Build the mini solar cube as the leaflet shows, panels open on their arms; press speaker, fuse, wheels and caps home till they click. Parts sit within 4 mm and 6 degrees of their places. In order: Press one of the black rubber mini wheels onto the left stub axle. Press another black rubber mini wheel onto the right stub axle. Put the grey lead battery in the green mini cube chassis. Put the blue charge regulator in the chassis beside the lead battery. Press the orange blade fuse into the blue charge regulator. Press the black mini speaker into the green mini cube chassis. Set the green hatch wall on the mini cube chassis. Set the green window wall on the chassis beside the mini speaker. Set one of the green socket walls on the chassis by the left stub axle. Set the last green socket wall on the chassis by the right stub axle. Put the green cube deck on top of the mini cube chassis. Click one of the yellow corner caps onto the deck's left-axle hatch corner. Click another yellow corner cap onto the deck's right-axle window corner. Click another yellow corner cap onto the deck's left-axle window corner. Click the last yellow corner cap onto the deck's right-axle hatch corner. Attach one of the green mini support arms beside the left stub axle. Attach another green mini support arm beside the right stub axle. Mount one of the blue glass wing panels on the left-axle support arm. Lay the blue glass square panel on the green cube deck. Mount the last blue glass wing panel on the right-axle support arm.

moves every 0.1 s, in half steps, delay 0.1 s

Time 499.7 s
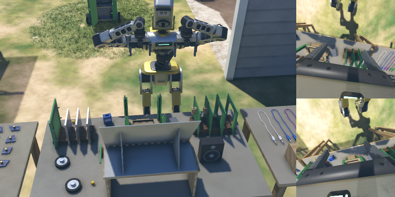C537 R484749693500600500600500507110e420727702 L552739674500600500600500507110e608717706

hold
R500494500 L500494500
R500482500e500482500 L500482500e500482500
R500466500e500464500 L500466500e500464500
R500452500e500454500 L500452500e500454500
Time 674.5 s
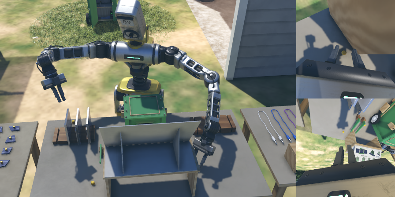C537 R389743566536583458572504569013e356726655 L560821530464582455422500563041e586746620

R490496500509496503500
R493498500504498502500
R494500499503500501500
hold
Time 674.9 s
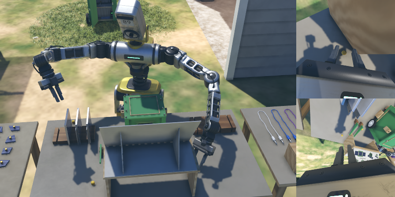C537 R387742566536586465569500572013e359724650 L560820530464582455422500563041e586746620

hold
hold
L501522502
L499544503502500499500
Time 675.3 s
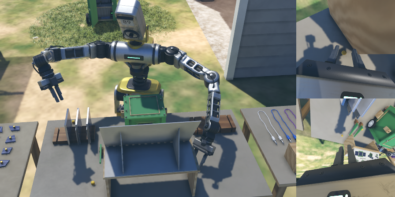C537 R387742565536586465570500572013e359724650 L560821529464582455422500563041e586746620

L498546501
L500530500
R500500500 L501516502
hold
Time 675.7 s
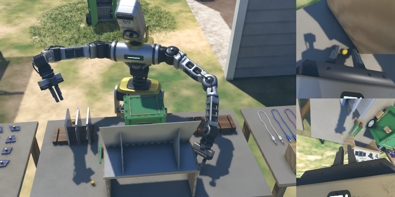C537 R387742565536586465570500572013e359724650 L560829530464582456422500563041e583751618

hold
L500500500500500500467
hold
hold
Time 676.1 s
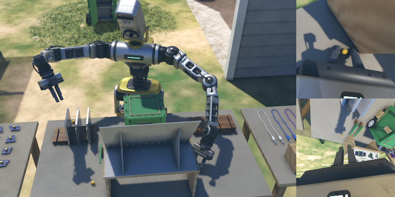C537 R387742565536586465570500572013e359724650 L560829530464582456422500563020e583751618

hold
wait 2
L501476502
L503450508500502500500
L506434530501508497500
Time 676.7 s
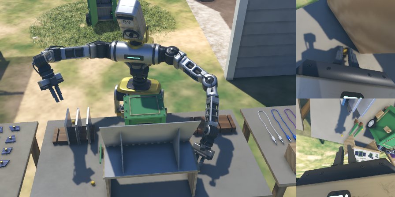C537 R387742565536586465570500572013e359724650 L560828530464582456422500563017e584750619

L509432556502514496500
L508426579504522495500
L502424591505530494500
L488416586505538494500
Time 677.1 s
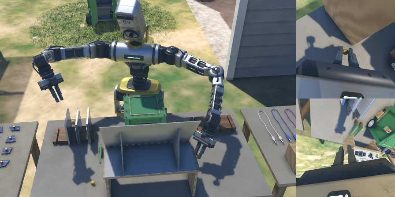C537 R387742565536586465570500572013e359724650 L562813541463584460429502570017e594740629

L475410570507544495500
L461408546507546495500
L450406527505548497500
L442406511503548498500e479472461
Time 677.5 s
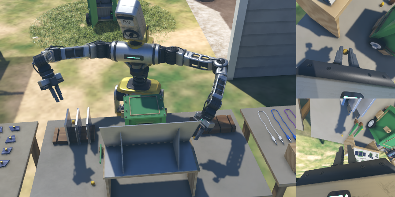C537 R387742565536586465570500572013e359724650 L557794556457587475452501588017e599736638

L439406503504548499500e468468447
L433410502504550502500e463468445
L430418507502550503500
L425428517502548506500
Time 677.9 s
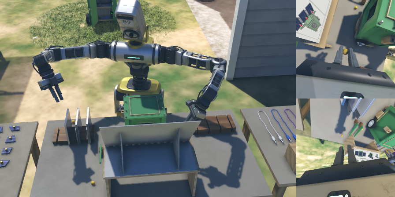C537 R387742565536586465570500572013e359724650 L544774558451587494487499599017e594729629

L421440530503548508500
L423456547501544509500
L430470557501540509500
L443490556501532509500
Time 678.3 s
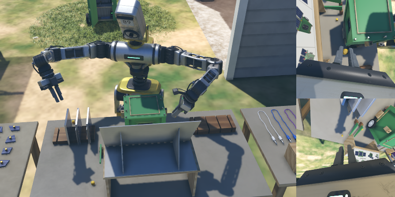C537 R386742565536586465570500572013e359724650 L528761564449585513522498597017e587725621

L456510545500524507500
L475522527501512504500
L491526511501504502500
L497522502501502502500
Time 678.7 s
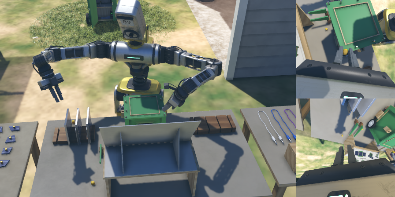C537 R387742565536586465570500572013e359724650 L518761573448582523540500592017e586727620

L498514501
L499506498
L502502499
hold
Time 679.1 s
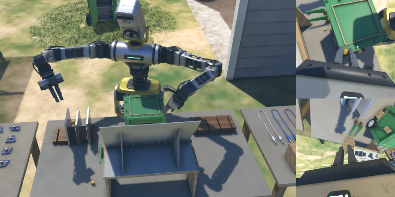C537 R387742565536586465570500572013e359724650 L517765574448582524541500591017e586728620

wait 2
L499502498
L501504497
L501508497
L500510500
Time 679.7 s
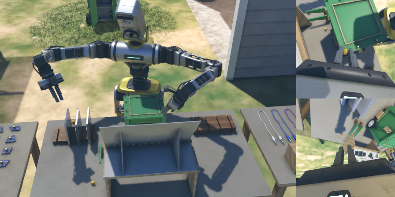C537 R387742565536586465570500572013e359724650 L518765573448582524541500591017e586728620

L500510500
L502512499e501496502
L502512499
L502512499
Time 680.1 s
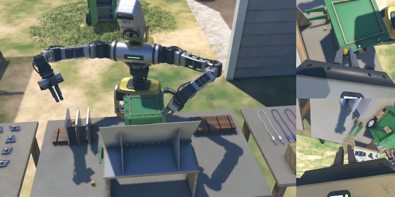C537 R386742565536586465570500572013e359724650 L517768573447582524541500591017e586728620

hold
hold
L502508499
L502512499
L502516499
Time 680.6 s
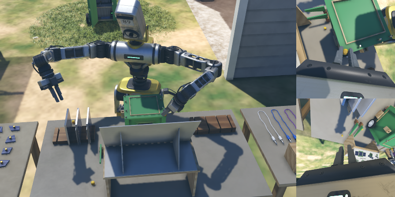C537 R386742566536586465570500572013e359724650 L517769573447582523541500591017e586728620

L502518499
L502518499
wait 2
L502508499
L502502499
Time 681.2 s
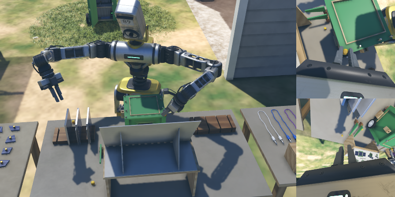C537 R386742566536586465570500572013e359724650 L517769573447581523541500591017e587729620

L502500499
L502500499500500500500
hold
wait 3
L502502499500500500515
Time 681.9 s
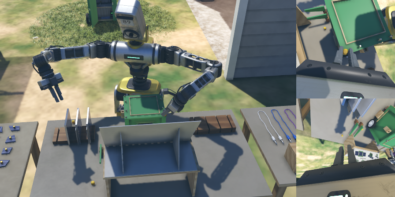C537 R386742565536586465570500572013e359724650 L517769573447582524541500591017e587729620

L502502499500500500513
hold
hold
R500496500500500500527 L500496500
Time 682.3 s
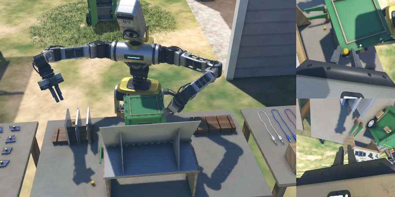C537 R387742565536586465570500572013e359724650 L518769573447582524540500591030e587729620

R501478502500498500500 L500476500
R503460505 L503452501500498500500
R502460513500494500500 L508434502501492497500
R495474525500490500500 L516424501501482494500
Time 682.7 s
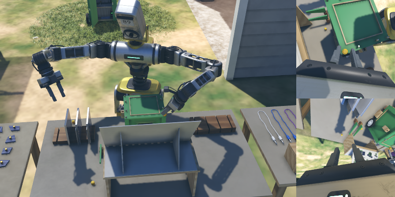C537 R387738566537586465569500572040e360722649 L518764573447582523540500592030e586727620

R487498538500488500500 L527424501499470491500
R481524550500484500500 L537430501499458488500
R476552560502480499500 L538436503499448491500e527480540
R472570565501478497500 L534446504500444493500e527482542
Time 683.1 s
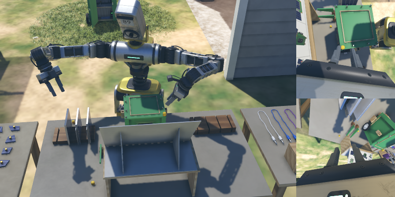C537 R384737573539586469562500578040e357723654 L523748574448585512519498598030e589722625

R467584569501478497500 L531456506498444494500
R465590570499478498500 L526464506499446496500
R468592573499478498500 L523470506499454498500
R471590575501478497500 L519474504498462501500
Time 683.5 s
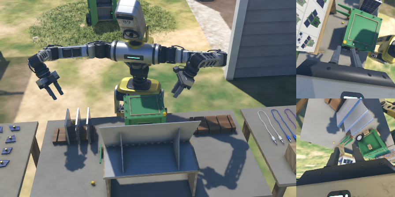C537 R379752586545586475550499587040e350732669 L530739575451587492483499598030e595720634

R471592575499478496500 L516478501498472501500
R472596572499480496500 L510482500498482501500
R477600569499480496500 L504488499
R483602565498480497500
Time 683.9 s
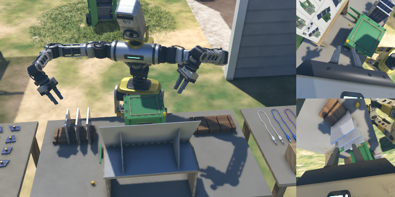C537 R371775604551584482534499594040e348736685 L534733575455586478457500590030e597720637

R493606561498482497500
R503610558498484497500
R518608551499488498500
R530600540499492498500
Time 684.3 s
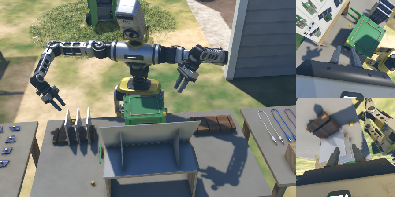C537 R370798618556582488520500598040e348737694 L534732575455586478456500590030e597720637

R538584527
R536566517500496500500
R528544510
R519526504
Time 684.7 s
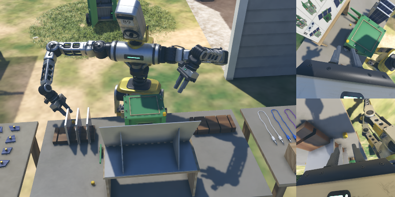C537 R377816624557582491516500599040e348739694 L534732575455586478456500590030e597720637

R513514501
hold
hold
R500500500
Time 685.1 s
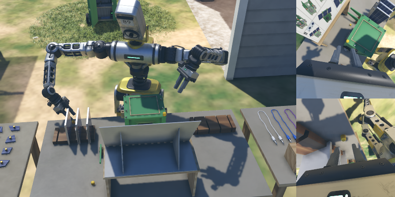C537 R380820625557582491516500599040e348740693 L534732575455586478456500590030e597720637

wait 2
R503522498
R505542497
R502544496
R499532498500502500500
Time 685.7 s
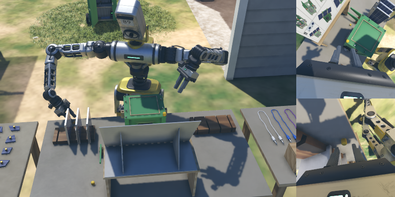C537 R381826625557582491515500599040e348742691 L534732575455586478456500590030e597720637

R500518500
hold
hold
R500500500500500500468
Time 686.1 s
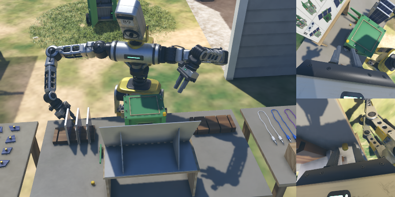C537 R381829624557582491516500599040e348743689 L534732575455586478456500590030e597720637

hold
hold
hold
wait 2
R498478501
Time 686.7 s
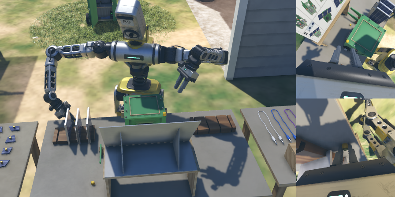C537 R381829624557582491516500599017e348743689 L534732575455586478456500590030e597720637

R501452504500498500500
R504428509501492502500
R508414516501488502500
R512402521500482500500
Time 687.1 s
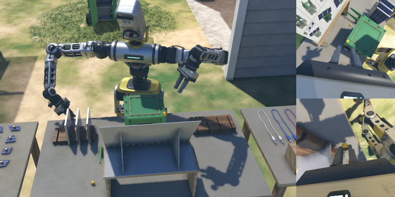C537 R381823625557582491515500599017e348740693 L534732575455586478456500590030e597720637

R520396523500476500500
R540396516501472502500
R560398510500472500500
R580410501502476499500
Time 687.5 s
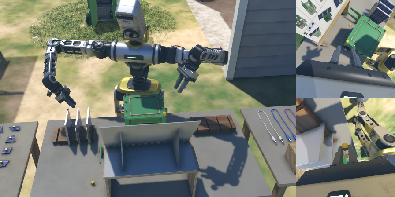C537 R386798630556583501498500600017e349735699 L534732575455586478456500590030e597720637

R593422495502478499500
R600434487501480497500
R601440482501482497500
R605446477501486497500e506510402
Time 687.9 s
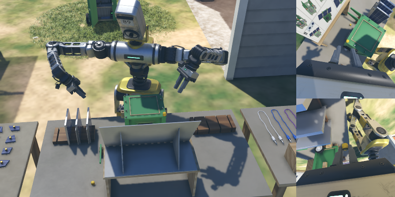C537 R405781629555583511481500598017e348737690 L534732575455586478456500590030e597720637

R608450474501488497500e514504393
R611454475501488497500e524498387
R611456475501488497500
R612458472499490498500
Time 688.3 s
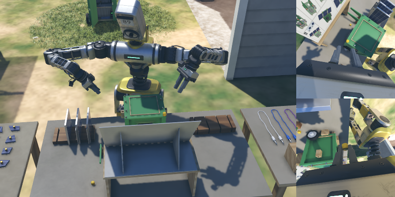C537 R425771624554583516472500596017e351739667 L534732575455586478456500590030e597720637

R614458468499492498500
R606466467499494498500
R594476467e565480417 Le501500502
R575494475e551484443
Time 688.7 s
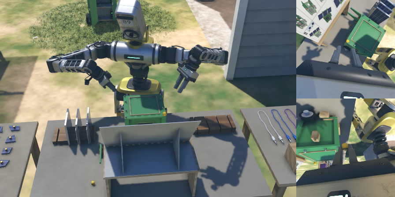C537 R452761617553582520464500593017e364737642 L534732575455586478456500590030e597720637

R555510482
R531524489
R512526497
R502520499
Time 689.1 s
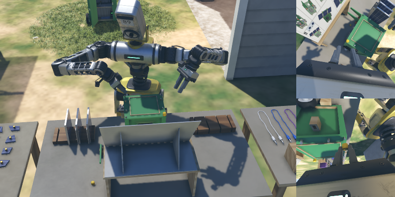C537 R465762613553582520464500593017e373735632 L534732575455586478456500590030e597720637

R500510500
R498504501
R499502503
hold
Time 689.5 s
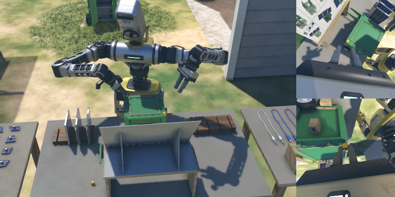C537 R465765613554582520464500593017e373737633 L534732575455586478456500590030e597720637

hold
hold
R498502504503498501500
R496502505
R498504504
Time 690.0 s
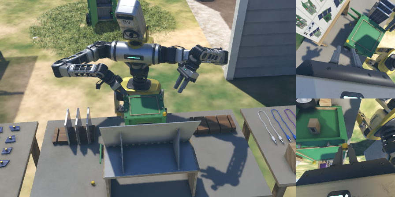C537 R465765614553582521464500593017e373737633 L534732575455586478456500590030e597720637

R499506503
R498508501
R498510501
R500512500
